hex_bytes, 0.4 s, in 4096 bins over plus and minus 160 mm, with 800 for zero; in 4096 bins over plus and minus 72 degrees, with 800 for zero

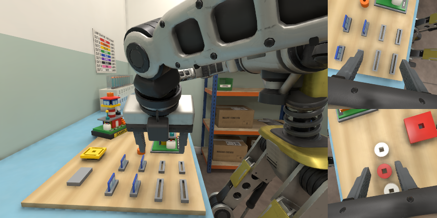R -9 212 788, -4 86 -50, -100 1 9, 48. L -4 151 315, 3 87 50, 100 0 -6, 72. Base. Camera 274, 0 22 98, 100 0 0

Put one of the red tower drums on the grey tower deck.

7A280D89C81A8017D38FC80080080080080080058D800800800
